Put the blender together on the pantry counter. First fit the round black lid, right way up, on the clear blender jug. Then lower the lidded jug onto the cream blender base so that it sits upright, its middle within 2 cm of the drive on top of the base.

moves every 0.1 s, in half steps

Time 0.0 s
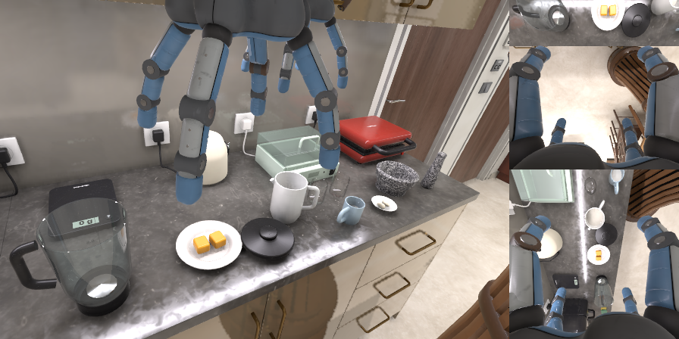C532 R524537417500600500473500404195t500390679i609500679m500609679r391500679e561479320 L496536326500600500527500596195t500610679i610500679m500390679r390500679e518467225

R504500502 L504498502
E503490
E509467
E515441
R503498501 E519427
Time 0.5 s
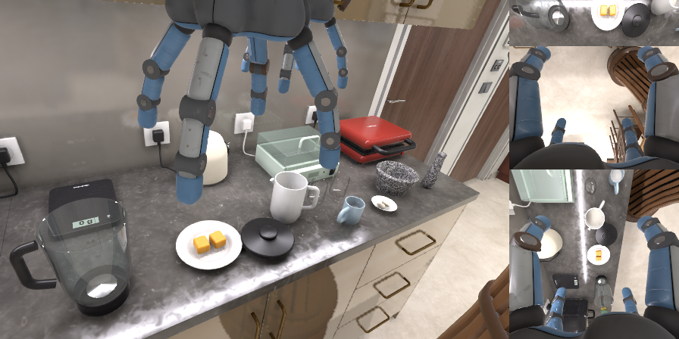C532 R524538417500600500473500404195t500390679i609500679m500609679r391500679e561480320 L496536327500600500527500596195t500610679i610500679m500390679r390500679e518467225

E516435
hold
hold
hold
hold
hold
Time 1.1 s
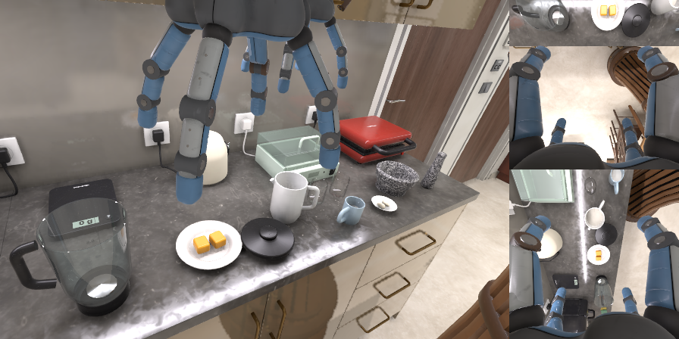C532 R524537417500600500473500404195t500390679i609500679m500609679r391500679e561480320 L496536327500600500527500596195t500610679i610500679m500390679r390500679e518467225

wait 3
L504502503
L502506504502502499500
L503512505505502497500e499512494
L502518508510502497500e502512490
L503522510512504496500e500518487
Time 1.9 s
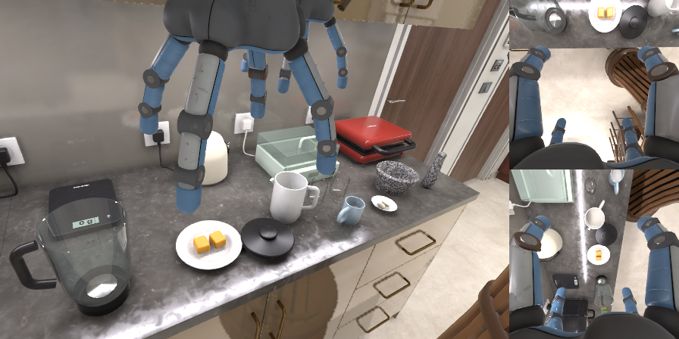C532 R524538417500600500473500404195t500390679i609500679m500609679r391500679e561480320 L496539328502600504528495596195t500610679i610500679m500390679r390500679e518468224

L504528512513506495500e499522485
L503534514516506496500e501524481
L502536517518506495500e502528478
L503538519521506493500e503532476
L502542521525506496500e504536473
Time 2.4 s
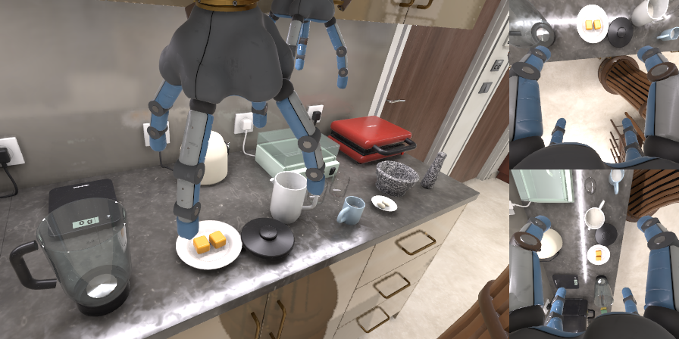C532 R524537417500600500473500404195t500390679i609500679m500609679r391500679e561480320 L496549332508598519533479592195t500610679i610500679m500390679r390500679e519474219

L501544520528506497500e507540469
L502542521529506496500e508542469
L500542522530506498500e508546469
L499542523532504501500e512546467
L499540523535502502500e516546462
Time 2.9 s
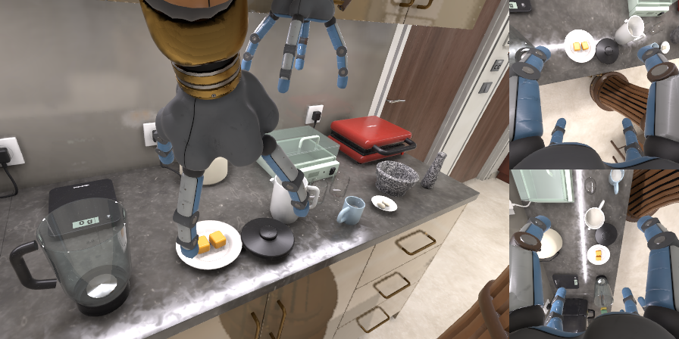C532 R524537417500600500473500404195t500390679i609500679m500609679r391500679e561480320 L496561339512589544538455581195t500610679i610500679m500390679r390500679e522484211

L498538522536500504500e518552461
L495534521538498507500e521554462
L494532519539496509500e524554460
L490528516537494510500e523558463
L489524513536492513500e526562464
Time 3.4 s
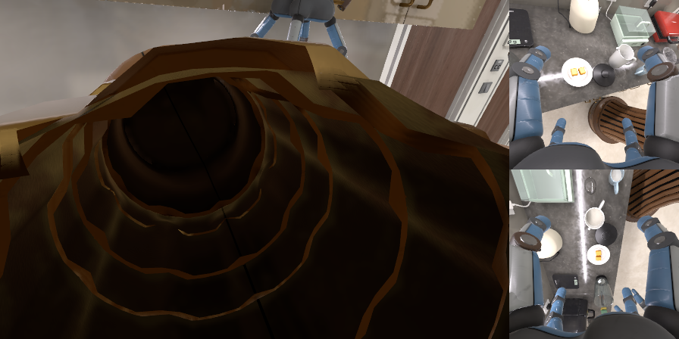C532 R524537417500600500473500404195t500390679i609500679m500609679r391500679e561479320 L493569345507572570540434564195t500610679i610500679m500390679r390500679e527497201

L487522509537488514500e528560467
L484518504535486515500e531562465
L481514499532484517500e532560467
L480514492530480518500e534564471
L480512488528478519500e535560472
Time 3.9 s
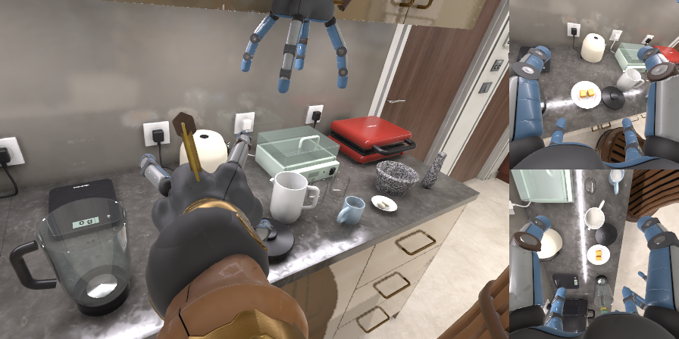C532 R524537417500600500473500404195t500390679i609500679m500609679r391500679e561480320 L487574346486543589544422544195t500610679i610500679m500390679r390500679e536511192

L481512481525476521500
L481510476522474520500
L482510474519474519500e537560480
L481510469516472518500e538560482
L484512465514472518500e535554486
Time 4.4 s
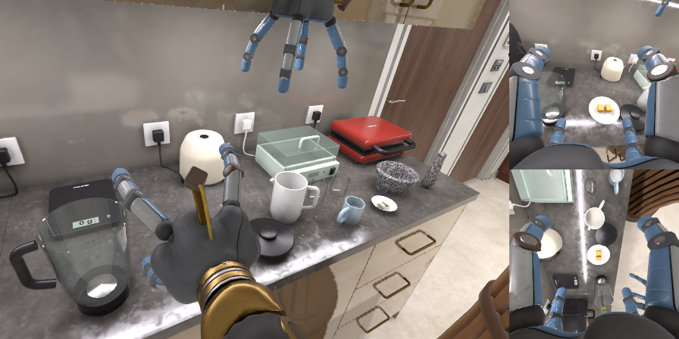C532 R524537417500600500473500404195t500390679i609500679m500609679r391500679e561479320 L479577338459520589549423540195t500610679i610500679m500390679r390500679e545525186

L487512462510472515500e535548486
L488510461509472513500
L493512461507472512500
L496512462504472512500
L497512463504474512500
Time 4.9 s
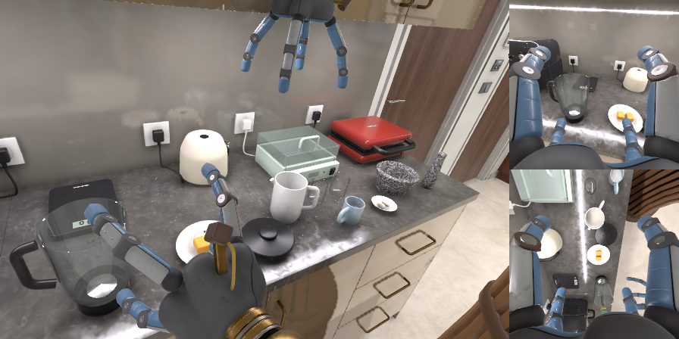C532 R524537417500600500473500404195t500390679i609500679m500609679r391500679e561480320 L475579328437508577548425546195t500610679i610500679m500390679r390500679e554535183

L497510463503476510500
L500510466501480506500
L503508471501482506500
L503508476498484505500
L502506478499486503500e507510501
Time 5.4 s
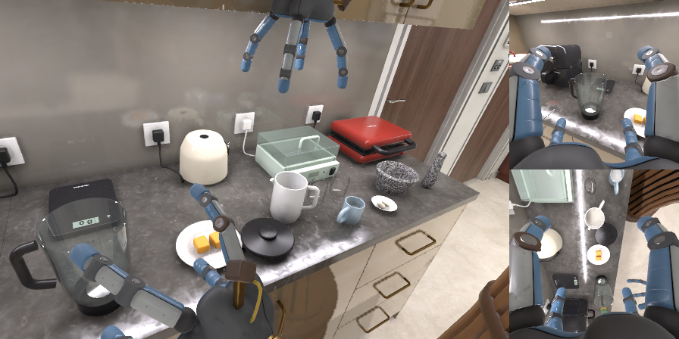C532 R524537417500600500473500404195t500390679i609500679m500609679r391500679e561480321 L474583317422501562543428555195t500610679i610500679m500390679r390500679e561543182

L504506482499488503500e507510501
L503504489499492503500e505510502
L503500494501496502500
hold
hold
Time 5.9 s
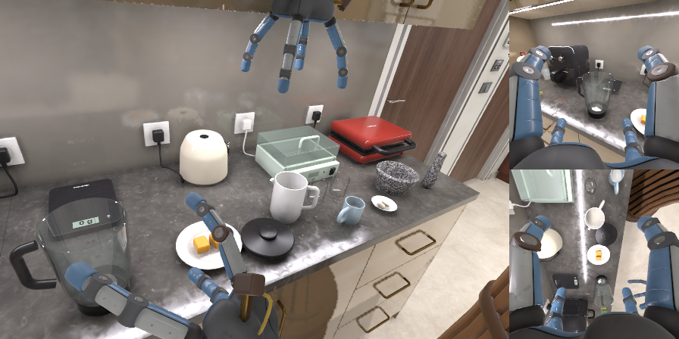C532 R524537417500600500473500404195t500390679i609500679m500609679r391500679e561480320 L474584313418500557541429558195t500610679i610500679m500390679r390500679e563545182

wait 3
L505498504
hold
hold
Rt500501500i499500500m500499500r501500500 L504496503
R504502500500502500500t500507500i494500500m500494500r506500500
